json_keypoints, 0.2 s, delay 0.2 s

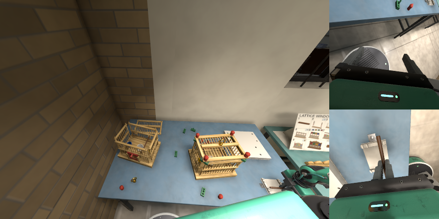R 201 -714 64, 0 -1 -100, -97 23 0, 8. L 113 14 88, 30 -66 -69, -70 -64 32, 110. Base. Head -10 40. Camera 134 -18 810, 75 -13 -64, -17 -98 0
{"right": {"points": [200.9, -712.3, 184.0, 214.1, -716.8, 64.0, 187.2, -710.5, 64.0]}, "left": {"points": [77.7, 93.6, 170.1, 67.9, -27.7, 108.4, 158.5, 55.7, 66.9]}, "base": [0.0, 0.0, 0.000], "head": [-0.176, 0.700]}

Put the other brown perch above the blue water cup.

{"right": {"points": [211.4, -680.0, 260.7, 220.8, -683.8, 140.7, 201.4, -678.9, 140.7]}, "left": {"points": [77.4, 94.0, 170.2, 67.6, -27.4, 108.6, 158.2, 56.1, 67.0]}, "base": [-0.2, 0.0, 0.000]}
